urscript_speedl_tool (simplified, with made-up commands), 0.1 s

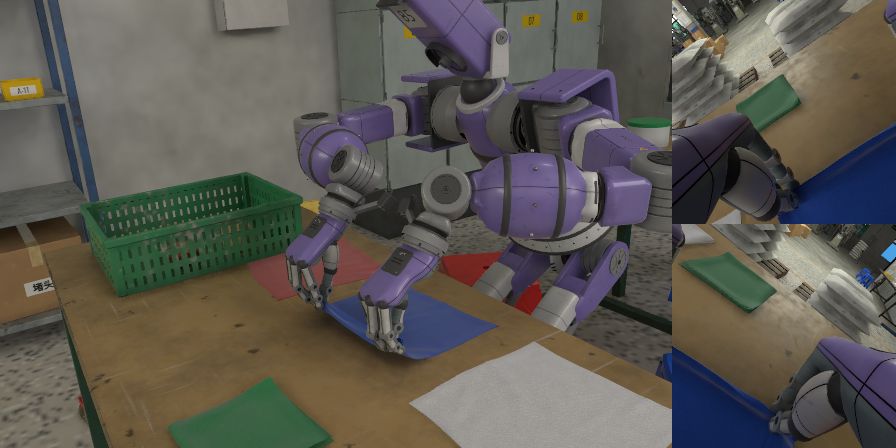R -58 431 886, 1 100 1, -81 1 -58, 0, tips 15 39 125, 21 51 126, 3 47 125, -13 47 122. L 43 431 743, 0 100 1, 81 -1 58, 0, tips 15 -38 125, 22 -51 126, 4 -49 125, -12 -47 122. Camera 471, -2 32 95, 100 7 0

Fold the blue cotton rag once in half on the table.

right: speedl(in_tool([0.000, 0.000, 0.000, 0.00, 0.00, 0.00]), a=5)
right: rq_move(255)
right: set_thumb([0.000, 0.000, 0.000])
right: set_index([0.000, 0.000, 0.000])
right: set_middle([0.000, 0.000, 0.000])
right: set_ring([0.000, 0.000, 0.000])
left: speedl(in_tool([0.000, 0.000, 0.000, 0.00, 0.00, 0.00]), a=5)
left: rq_move(255)
left: set_thumb([0.000, 0.000, 0.000])
left: set_index([0.000, 0.000, 0.000])
left: set_middle([0.000, 0.000, 0.000])
left: set_ring([0.000, 0.000, 0.000])
